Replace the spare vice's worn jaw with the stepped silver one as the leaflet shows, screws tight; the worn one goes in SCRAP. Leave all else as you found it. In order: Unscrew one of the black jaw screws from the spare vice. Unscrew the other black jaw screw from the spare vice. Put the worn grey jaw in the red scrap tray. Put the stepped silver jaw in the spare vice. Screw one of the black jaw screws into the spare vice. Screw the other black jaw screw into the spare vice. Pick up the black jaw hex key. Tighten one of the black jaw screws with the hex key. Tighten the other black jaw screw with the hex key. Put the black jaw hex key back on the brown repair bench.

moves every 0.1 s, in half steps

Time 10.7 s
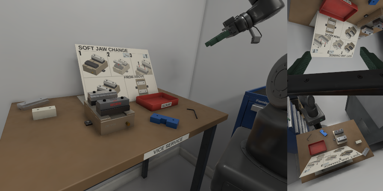C518 R571490416424562522473501404110e588402329

R498500499
R482506490499496497500
R460516475498488493500
R436528460498478487500
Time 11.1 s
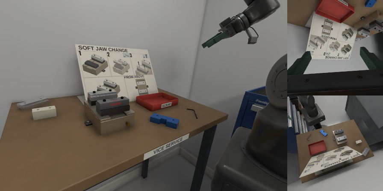C518 R565492413425564517479501402110e587402329

R418536450498470480500
R408542442499462474500
R407544439500454470500
R407544439502446469500
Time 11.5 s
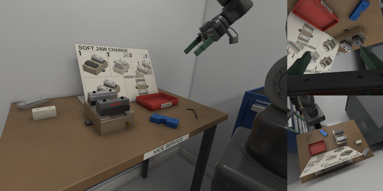C518 R546502401438578496509502400110e583402327

R408542442506442466500
R410542443512438466500
R410544443515434469500
R411544445519432471500
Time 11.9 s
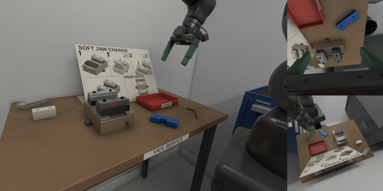C518 R529510390461590481549503413110e576402330

R410542449520432473500
R410540449523432476500
R409540451524434481500
R409540451524436485500
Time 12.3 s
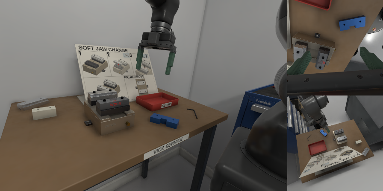C518 R507520379491599486588502453110e563404332

R409540453523440489500
R413536457520450492500
R424530463515462495500
R440524470510472497500
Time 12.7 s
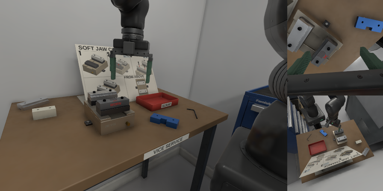C518 R490528370500600498599499486110e549408331

R455518478506480500500
R473510486504490501500
hold
hold
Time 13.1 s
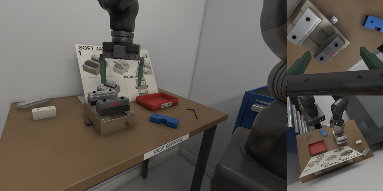C518 R484530367501600500600500493110e543410330

hold
hold
hold
R504498499
hold
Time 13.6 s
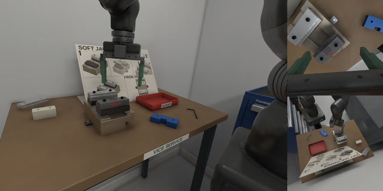C518 R485529367500600500600500493110e544410330

hold
R503502499500500500460
R503516499500498500460
R504530499500498500460
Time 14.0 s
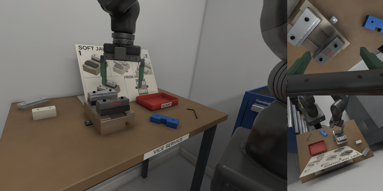C518 R485532367500600500600500494110e543410330

R504538499
R503538499500500500460
R503534499500500500460
R504530499500500500460
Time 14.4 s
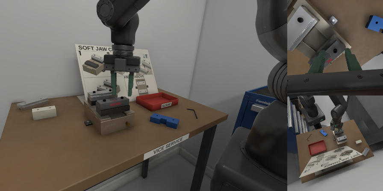C518 R485540367501600500600499494032e538413332

R502518501499500502477
R502504501
hold
R503498499
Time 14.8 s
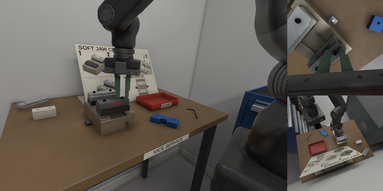C518 R485541367500600500600500494020e536414332

hold
hold
R503498499500500500480
hold
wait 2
